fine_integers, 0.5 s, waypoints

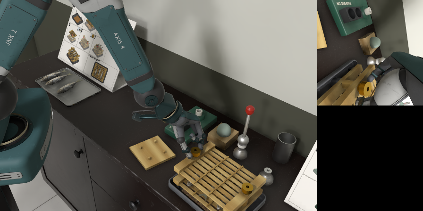R 544 -4 962, 24 -46 -86, 76 64 -13, 23, tips 15 20 124, 15 73 125, 6 43 74. Base. Camera 343 -625 1597, 12 79 -60, 99 -15 1
54414,-398,96219,10916,24466,-4649,2303,1520,2014,12406,1543,7307,12478,629,4328,7433,0,0,0

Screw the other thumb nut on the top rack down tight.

54297,-304,96150,7503,22619,-4914,2317,1532,2008,12407,1542,7297,12475,628,4360,7398,-7,-1,2
